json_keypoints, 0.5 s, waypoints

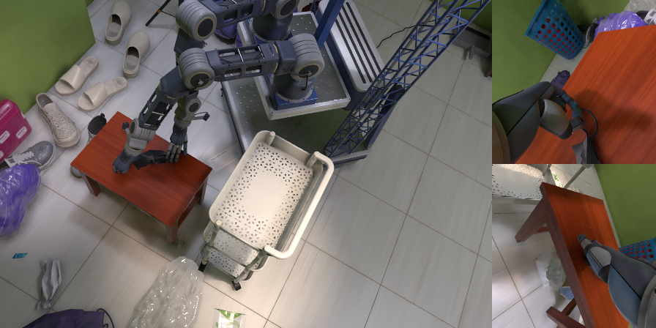R 617 143 354, 4 -22 -97, 47 86 -18, 26, tips 47 87 62, 22 122 79, 4 129 86, -14 121 82. L 846 212 357, 0 0 -100, -83 -56 1, 0, tips 15 -33 90, 16 -45 91, 5 -38 53, -8 -37 47. Camera 794 878 1842, -25 -35 -90, -95 28 16
{"right": {"points": [612.5, 169.7, 471.1, 606.3, 123.5, 358.2, 627.9, 163.0, 350.1], "thumb": [46.7, 87.0, 62.1], "index": [22.4, 121.5, 79.1], "middle": [3.9, 129.2, 85.6], "ring": [-14.5, 121.2, 82.1]}, "left": {"points": [847.1, 212.8, 476.5, 838.2, 206.7, 356.6, 854.8, 217.9, 356.4], "thumb": [14.8, -33.0, 89.8], "index": [15.8, -45.0, 90.6], "middle": [5.4, -37.7, 52.8], "ring": [-8.4, -36.6, 46.6]}}

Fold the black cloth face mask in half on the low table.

{"right": {"points": [612.9, 170.5, 465.8, 608.2, 127.7, 352.7, 622.5, 154.1, 346.3], "thumb": [46.7, 87.0, 62.0], "index": [22.3, 119.9, 82.0], "middle": [5.9, 120.9, 94.0], "ring": [-14.4, 121.3, 82.0]}, "left": {"points": [868.0, 184.5, 478.2, 858.4, 181.9, 358.2, 877.7, 186.9, 358.2], "thumb": [14.9, -36.1, 88.2], "index": [16.8, -41.0, 89.6]}}
